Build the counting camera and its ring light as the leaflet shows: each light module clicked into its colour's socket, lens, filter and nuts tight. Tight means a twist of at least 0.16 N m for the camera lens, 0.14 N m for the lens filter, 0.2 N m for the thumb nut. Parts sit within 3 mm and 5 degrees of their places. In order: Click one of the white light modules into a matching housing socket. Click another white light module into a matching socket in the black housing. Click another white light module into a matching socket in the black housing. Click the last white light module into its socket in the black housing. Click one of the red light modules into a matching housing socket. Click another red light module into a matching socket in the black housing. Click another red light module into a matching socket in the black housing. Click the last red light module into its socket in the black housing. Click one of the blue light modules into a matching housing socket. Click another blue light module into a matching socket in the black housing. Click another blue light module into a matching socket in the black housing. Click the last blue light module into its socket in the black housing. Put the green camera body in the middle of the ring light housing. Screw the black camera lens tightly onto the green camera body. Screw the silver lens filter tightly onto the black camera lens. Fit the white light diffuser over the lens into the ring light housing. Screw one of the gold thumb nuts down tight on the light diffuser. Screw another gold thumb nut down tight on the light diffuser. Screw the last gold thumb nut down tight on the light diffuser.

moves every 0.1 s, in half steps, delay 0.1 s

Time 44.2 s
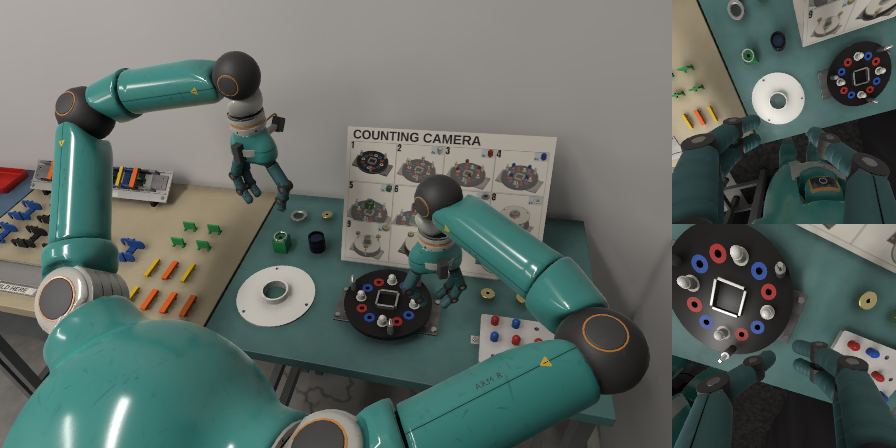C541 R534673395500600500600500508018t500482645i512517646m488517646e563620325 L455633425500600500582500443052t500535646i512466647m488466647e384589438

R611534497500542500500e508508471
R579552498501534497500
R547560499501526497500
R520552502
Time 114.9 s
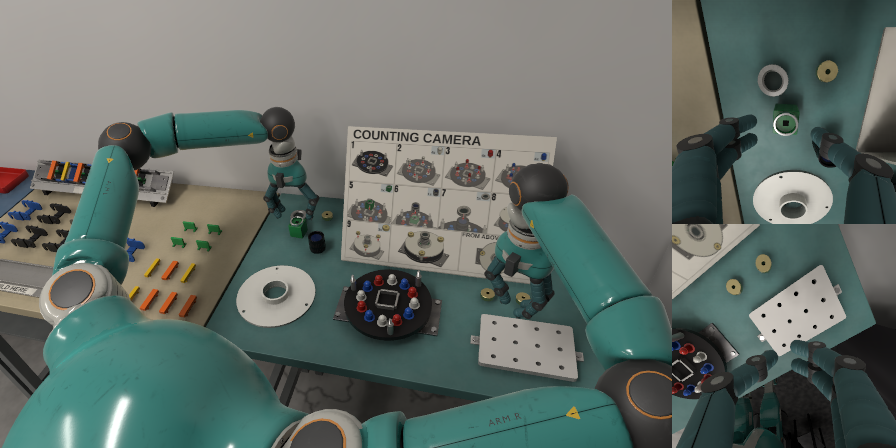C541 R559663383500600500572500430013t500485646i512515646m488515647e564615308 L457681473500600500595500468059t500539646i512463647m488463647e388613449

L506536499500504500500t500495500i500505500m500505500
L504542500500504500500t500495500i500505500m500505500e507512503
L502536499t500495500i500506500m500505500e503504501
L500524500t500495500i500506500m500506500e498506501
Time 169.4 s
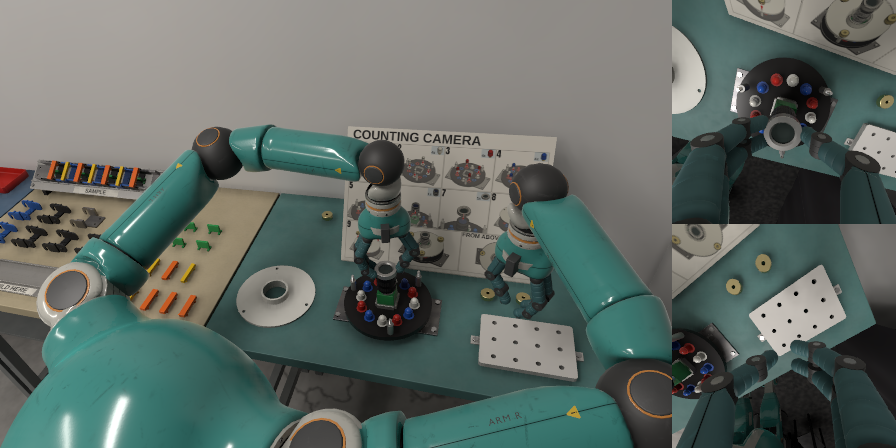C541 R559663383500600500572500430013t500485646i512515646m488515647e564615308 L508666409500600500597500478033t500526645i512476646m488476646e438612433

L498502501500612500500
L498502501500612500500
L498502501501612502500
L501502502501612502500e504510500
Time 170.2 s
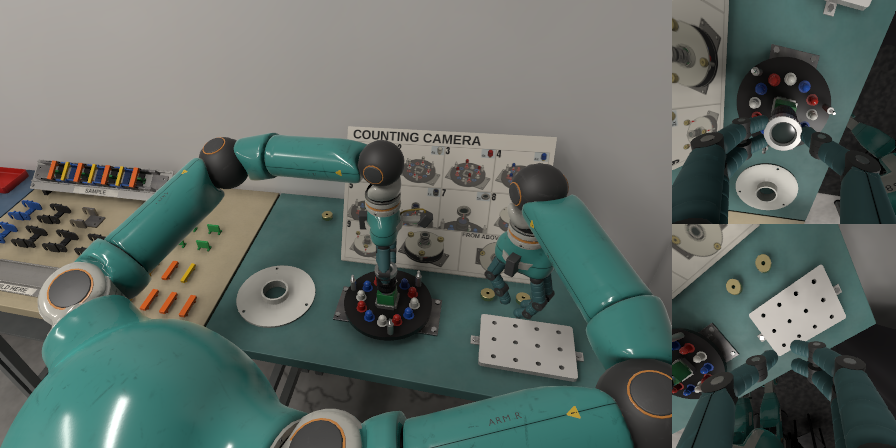C541 R559663383500600500572500430013t500485646i512515646m488515647e564615308 L508666409500600500469500405033t500526645i512476646m488476646e439618434

L501504502500612500500
L499502503500612500500e499502503
L499502503500612500500
L501504502500612500500
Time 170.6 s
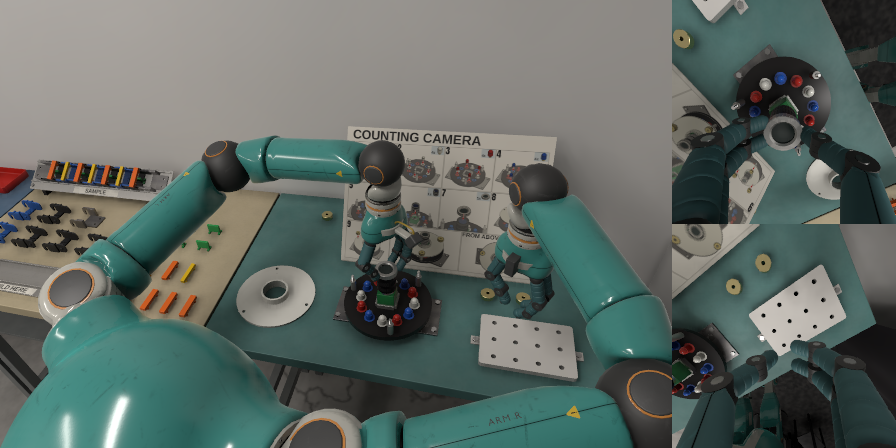C541 R559663383500600500572500430013t500485646i512515646m488515647e564615308 L508666409500600500409500459033t500526645i512476646m488476646e439619434

L500504500500606500500
L500502500500566500500
L501502502500524500500
hold
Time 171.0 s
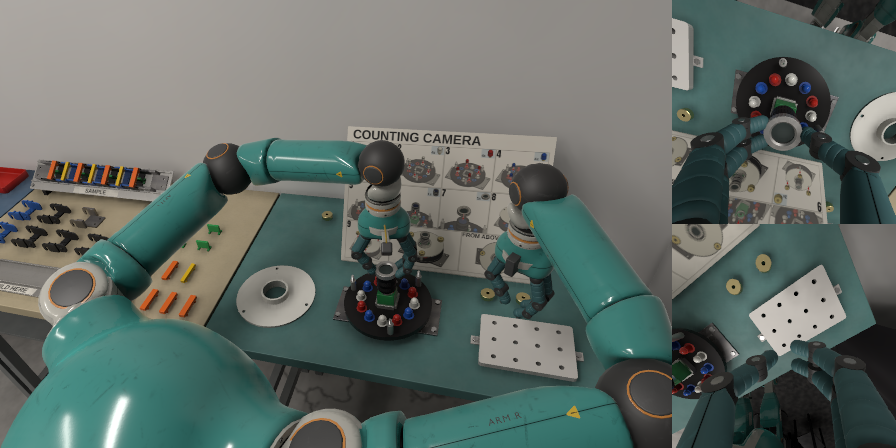C541 R559663383500600500572500430013t500485646i512515646m488515647e564615308 L508666409500600500400500508033t500526645i512476646m488476646e439620434

hold
Lt500490497i500508498m500507498
L500504500500494500500t500497499i500503499m500503499
L498504501500474500500t500501500i500499500m500499500
L498502501500450500500t500502500i500498500m500498500
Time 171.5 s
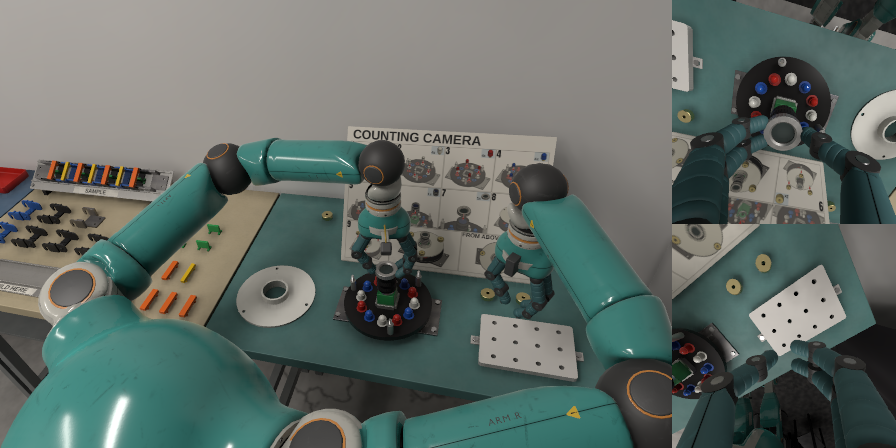C541 R559663383500600500572500430013t500485646i512515646m488515647e564615308 L508666409500600500400500505034t500526645i512475646m488475646e439620434

L498502501500420500500t500503500i500497500m500497500
L500500500500396500500t500504500i500496500m500496500
L501500497500386500500t500505500i500495500m500496500
L501498497502384499500t500503500m500497500
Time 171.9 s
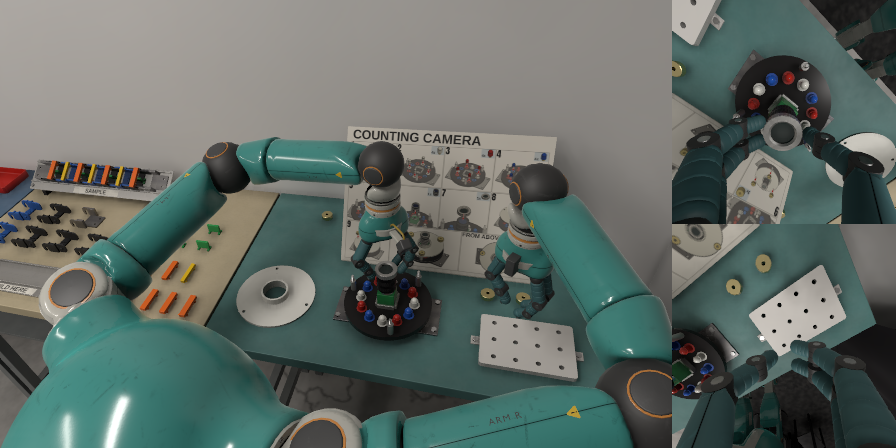C541 R559663383500600500572500430013t500485646i512515646m488515647e564615308 L508667409500600500416500445042t500530645i512471646m488471646e439619434

L502498499502382499500i500498500m500498500
L503500501499382498500e494484499
L503502501499384498500
L500500500500384500500
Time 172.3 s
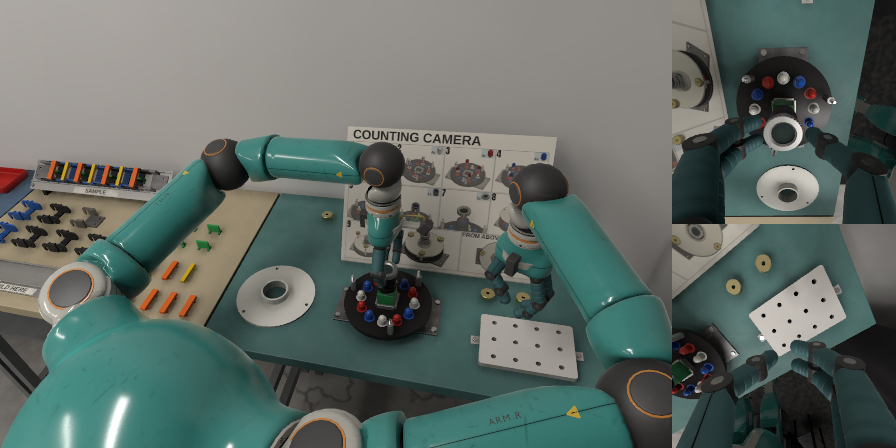C541 R559663383500600500572500430013t500485646i512515646m488515647e564615308 L508666409500600500488500401047t500532645i512468646m488469646e438616434

L500500500500384500500
L500500500500384500500
L500500500500382500500
L503498501499382498500
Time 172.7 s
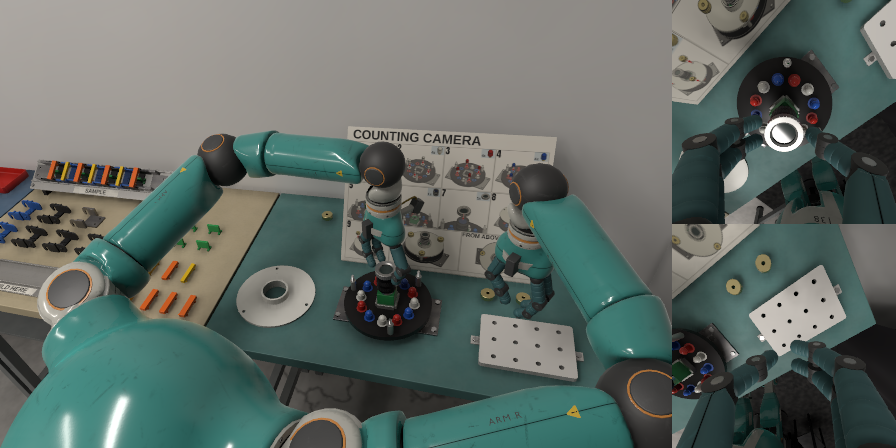C541 R559663383500600500572500430013t500485646i512515646m488515647e564615308 L508667409500600500567500426047t500532645i512468646m488469646e438614433

L501500502499384498500
L500500500500384500500e497480495
L500500500500384500500
L501498502500384500500
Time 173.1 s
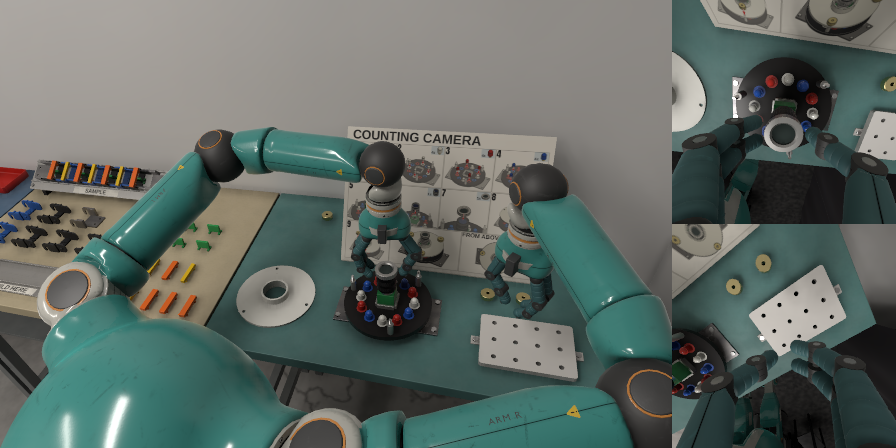C541 R559663383500600500572500430013t500485646i512515646m488515647e564615308 L508666409500600500600500503047t500532645i512468646m488469646e438610432

L499500503500384500500
L498500501500382500500
L498500501500382500500
L500500500500384500500
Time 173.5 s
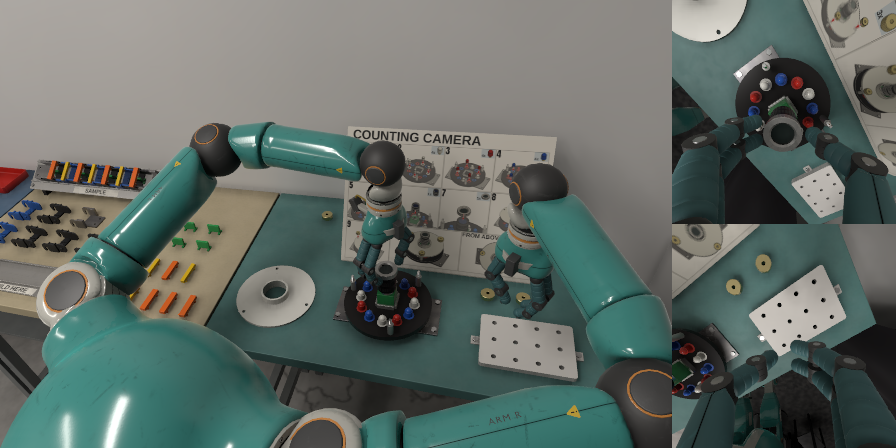C541 R559663383500600500572500430013t500485646i512515646m488515647e564615308 L508666409500600500563500578047t500532645i512468646m488469646e437607432

L500500500500384500500e496476490
L498500501500392500500
L500498500500432500500
L500500500500474500500
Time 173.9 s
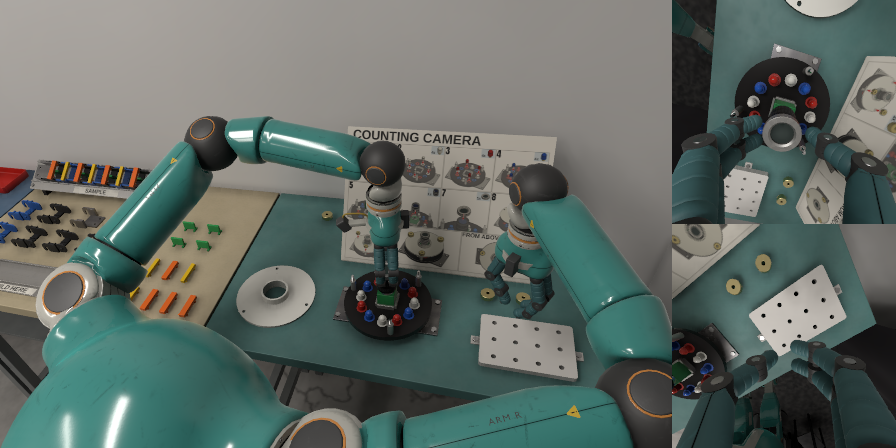C541 R559663383500600500572500430013t500485646i512515646m488515647e564615308 L508666409500600500488500599047t500532645i512468646m488469646e437603430

hold
hold
L500498500t500496500i500504500m500504500
L499498498500502500500i500505500
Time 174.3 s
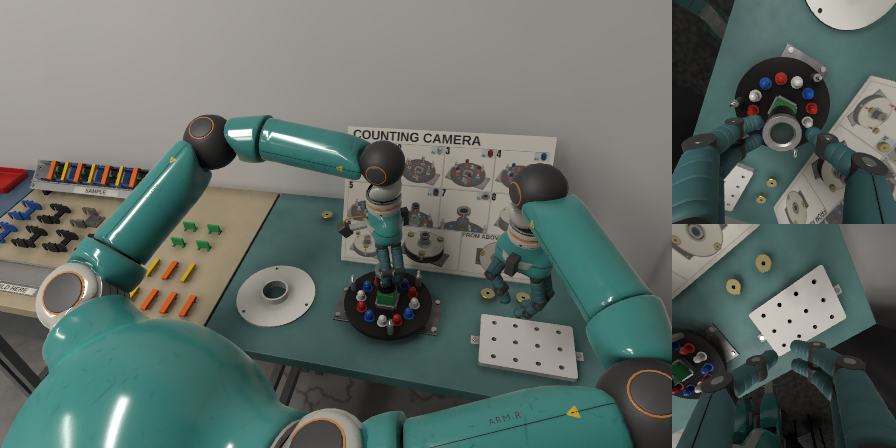C541 R559663383500600500572500430013t500485646i512515646m488515647e564615308 L508666409500600500483500599045t500532645i512469646m488469646e437603430

Lt500496500m500504500
L500500500500506500500t500496500i500505500m500504500
L501500502500524500500t500496500i500505500m500504500
L500500500500548500500t500499500i500500501m500504500
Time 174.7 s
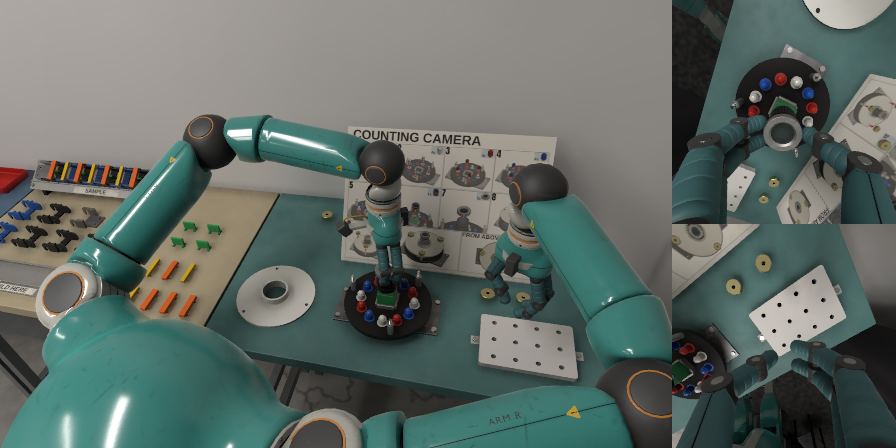C541 R559663383500600500572500430013t500485646i512515646m488515647e564615308 L508666409500600500491500600036t500527645i512474647m488474646e437603430

L500500500500578500500t500497499i500502499m500502499
L500500500500602500500t500493498i500506498m500504499
L500502500500612500500t500489497i500509497m500506498
L502500499500616500500
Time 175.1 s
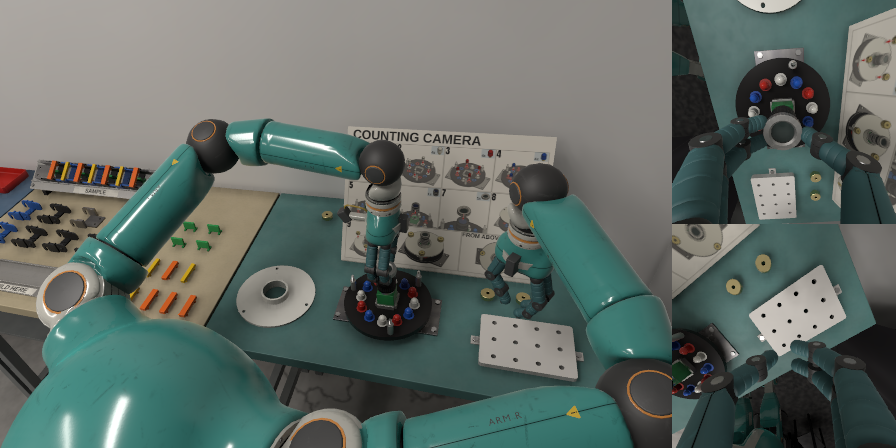C541 R559663383500600500572500430013t500485646i512515646m488515647e564615308 L508666409500600500556500583034t500526645i512474646m488475646e437607432

L502500499500616500500i500509498m500507499
L500500500500616500500e504510502
L500500500501616502500
L500500500501616502500i500509498m500507498
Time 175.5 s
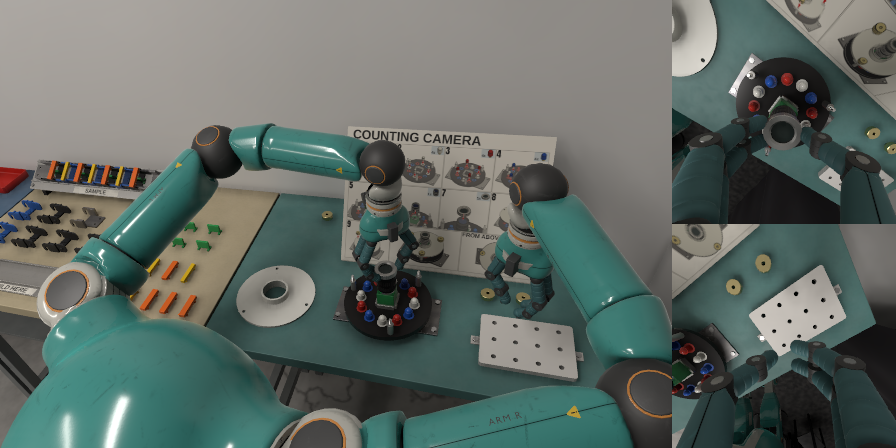C541 R559663383500600500572500430013t500485646i512515646m488515647e564615308 L508666409500600500599500511034t500526645i512474646m488475646e438610432

L499502498500616500500
L499502498500616500500
L498500501500616500500
L498500501500616500500
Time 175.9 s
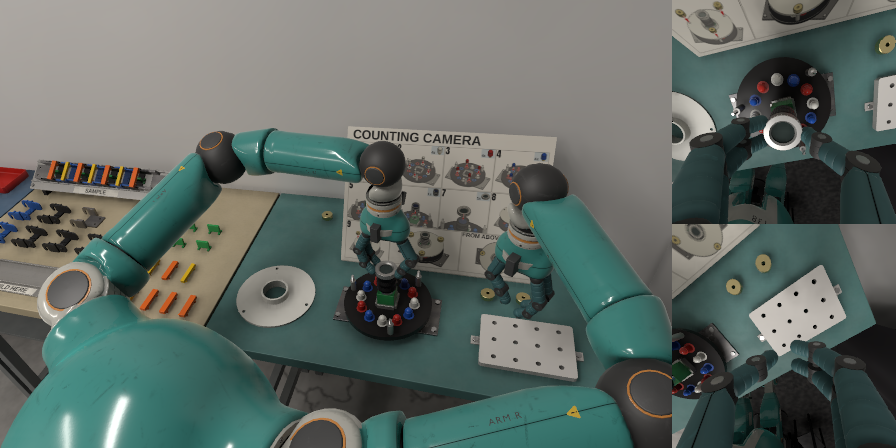C541 R559663383500600500572500430013t500485646i512515646m488515647e564615308 L508666409500600500574500432033t500526645i512475646m488476646e438614433

L500502500500616500500
L499500498501618502500
L497500499501616502500e503508501
L498502501500616500500
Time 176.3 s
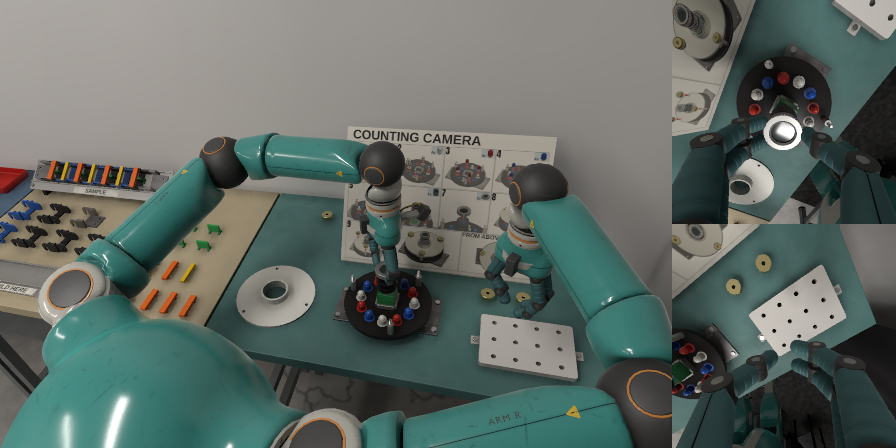C541 R559663383500600500572500430013t500485646i512515646m488515647e564615308 L508666408500600500497500400033t500526645i512475646m488476646e439617434

L498500501500616500500
L498500501500616500500
L500502500500616500500
L500500500500618500500
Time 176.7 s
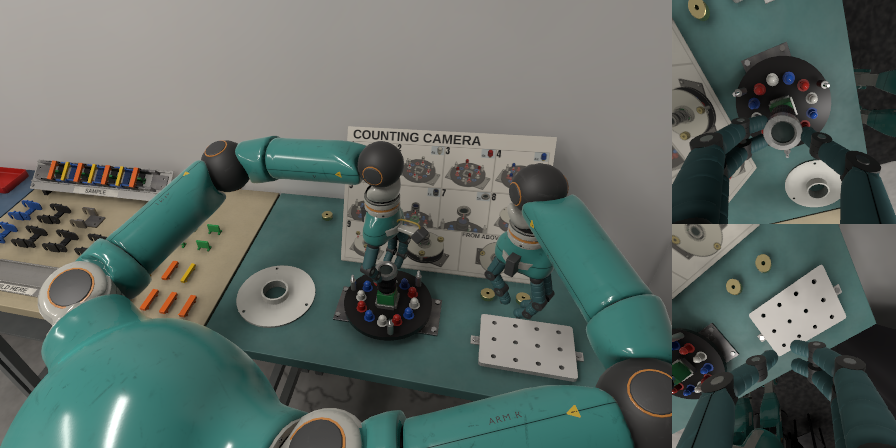C541 R559663383500600500572500430013t500485646i512515646m488515647e564615308 L508666409501600500422500437033t500526645i512475646m488476646e439619435

L498500501501618502500
L499502503501608502500e500502500
L501502502500568500500
L500500500500526500500
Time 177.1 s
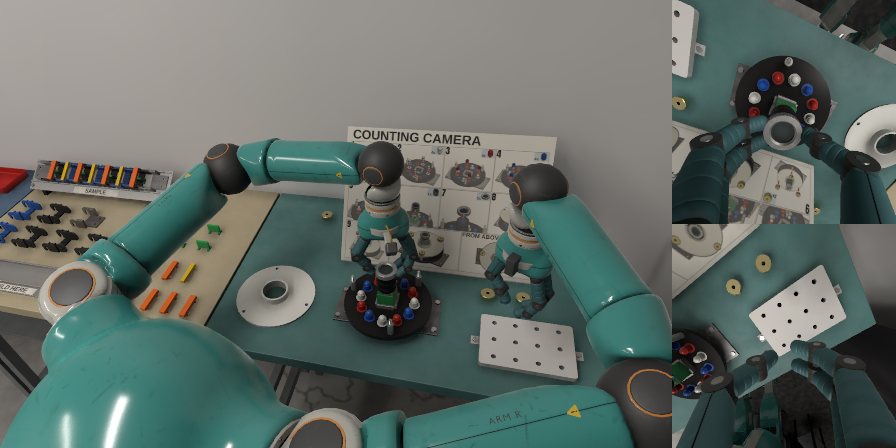C541 R559663383500600500572500430013t500485646i512515646m488515647e564615308 L508666409500600500400500504033t500526645i512475646m488476646e439620435

hold
hold
Lt500492498i500507498m500505499
L500500500500494500500t500497500i500502500m500502500
L500500500500476500500t500501500i500499500m500499500
